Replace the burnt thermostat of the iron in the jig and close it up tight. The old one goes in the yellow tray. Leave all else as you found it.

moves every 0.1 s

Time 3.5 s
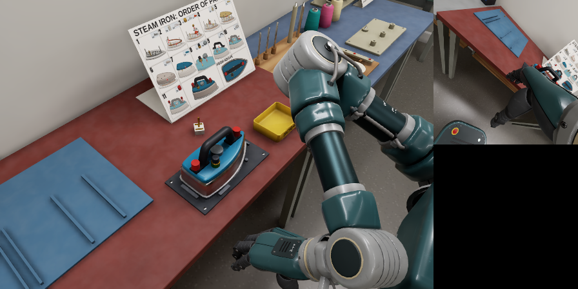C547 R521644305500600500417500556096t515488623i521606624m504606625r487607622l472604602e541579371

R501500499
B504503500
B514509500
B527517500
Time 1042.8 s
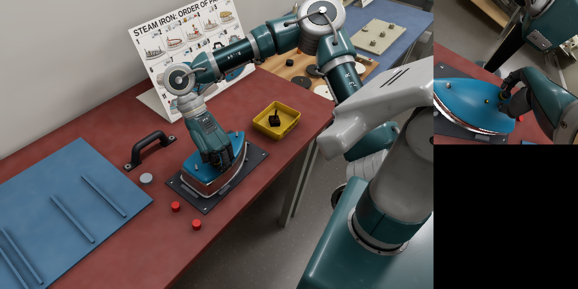C547 R500653382500600500566500425032t515523624i524569625m506570625r490540559l478540553e555582415

Rm500499500r500500503l501499506
Rr500500502
Rr500500502l500499504
R500500498500493500500r500500502l500500502
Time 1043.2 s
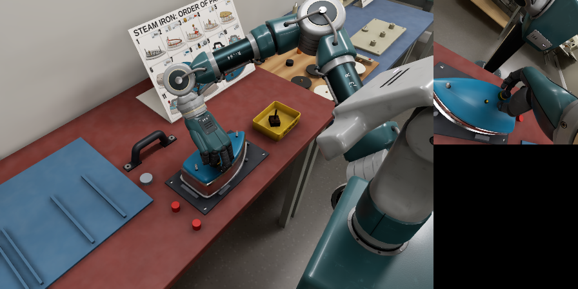C547 R500653382500600500566500425030t515524625i524569625m506569625r490540563l479539558e555582415

R501499498500485500500r500500502
R501499498501481500500r500500502
R501499499500480500500r500500502
R500500499500480500500
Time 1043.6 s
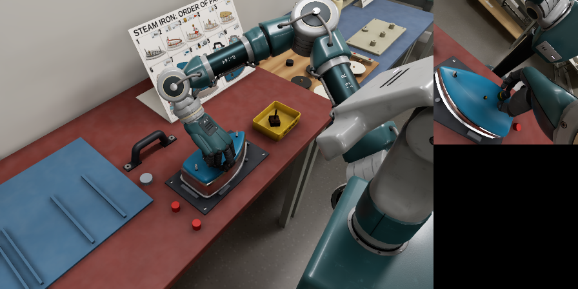C547 R500653382500600500583500445030t515524625i524569625m506569625r490540565l478539560e551582414

R500500499500481500500
R500500498500481500500
R501500498501481500500
R501500498501481500500e492497494
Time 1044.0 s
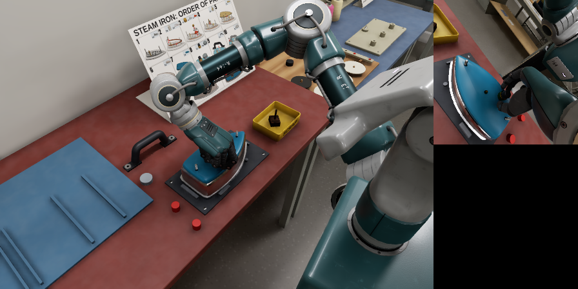C547 R500653382500600500596500471030t515524625i524569625m506569625r490540566l478539560e547583412

R501499499500481500500
R500499499500481500500
R500499499500481500500
R500500499500481500500
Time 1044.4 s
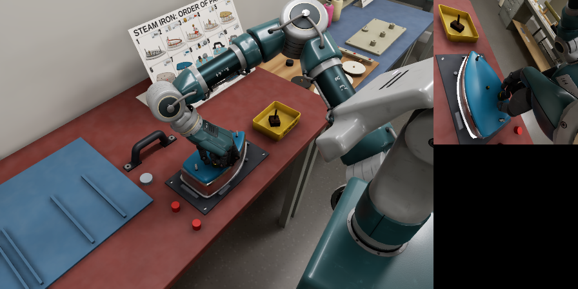C547 R500653382500600500600500500030t515524625i524569625m506569625r490540566l478539560e544582410

R500500498501481500500
R500500498501481500500
R501499499500481500500e498496498
R501500500500481500500
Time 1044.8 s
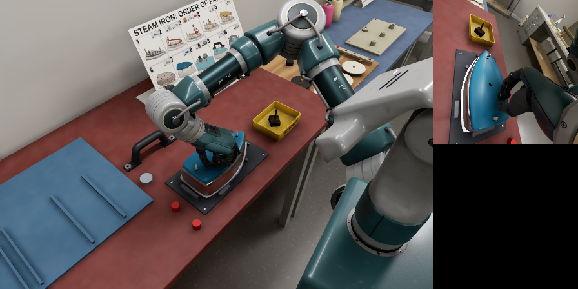C547 R500653382500600500596500528030t515524625i524569625m506569625r490540566l478539560e543581409

R500500500500481500500e500491495
R500500499500481500500e500487492
R500498499501481500500
R500499499501481500500
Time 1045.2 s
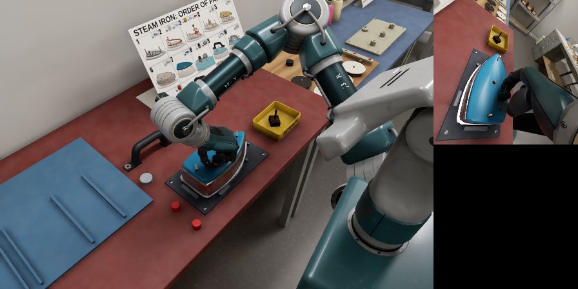C547 R500653382500600500584500555030t515524625i524569625m506569625r490540566l478539560e543577407

R500500499500481500500
R500500499500481500500
R501499498500482501500e506497500
R501499498500482501500
